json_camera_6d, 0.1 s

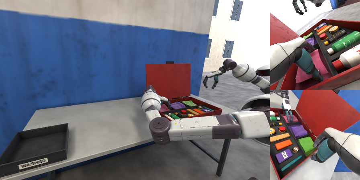R 726 -33 1242, -2 96 28, -81 -18 55, 31, tips 21 32 154, 30 84 154, 6 84 154. L 269 187 1191, 16 92 36, -90 28 -34, 115, tips 20 10 153, 30 -126 155, 6 -126 155. Base. Camera 1361, 2 -96 -28
{"right": {"position": [0.726, -0.033, 1.242], "rotation": [-0.582, 0.211, -0.785, -0.813, -0.180, 0.554], "gripper": 0.031, "thumb": [0.021, 0.032, 0.154], "index": [0.030, 0.084, 0.154], "middle": [0.006, 0.084, 0.154]}, "left": {"position": [0.269, 0.187, 1.191], "rotation": [0.410, 0.267, -0.872, -0.898, 0.284, -0.335], "gripper": 0.115, "thumb": [0.020, 0.010, 0.153], "index": [0.030, -0.126, 0.155], "middle": [0.006, -0.126, 0.155]}, "base": [0.000, 0.000, 0.000]}

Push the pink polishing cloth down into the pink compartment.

{"right": {"position": [0.726, -0.033, 1.243], "rotation": [-0.582, 0.211, -0.785, -0.813, -0.180, 0.554], "gripper": 0.031, "thumb": [0.021, 0.032, 0.154], "index": [0.030, 0.084, 0.154], "middle": [0.006, 0.084, 0.155]}, "left": {"position": [0.269, 0.186, 1.190], "rotation": [0.412, 0.265, -0.872, -0.897, 0.289, -0.336], "gripper": 0.115, "thumb": [0.024, 0.010, 0.153], "index": [0.030, -0.126, 0.155], "middle": [0.006, -0.126, 0.155]}, "base": [0.000, 0.000, 0.000]}
